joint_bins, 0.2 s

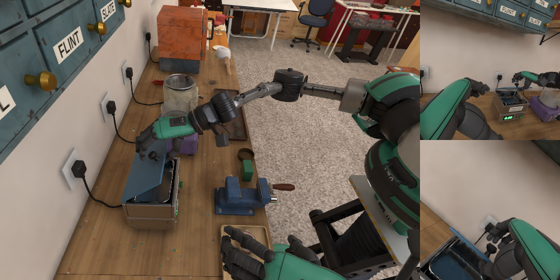R joints 85 30 -75 83 39 -56 51, 686 -67 224, 39 6 -92, 91 17 39, 42, tips 16 22 124, 21 78 125, 4 81 125, -12 74 122, -28 77 109. L joints 21 49 8 126 78 -65 49, 467 187 309, 17 -79 -59, -98 -5 -21, 96, tips 15 12 123, 21 -106 124, 4 -106 125, -13 -107 122, -28 -104 102. Torso joints 320. Camera 588 376 686, -6 -75 -66, -100 1 8

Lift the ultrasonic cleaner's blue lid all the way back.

131 121 131 113 123 138 124 115 128 127 128 128 126 128 128 126 128 128 128 128 128 128 128 128 128 128 128 128 128 128 255 128 128 128 128 128 128 128 128 128 128 128 128 128 128 128 128
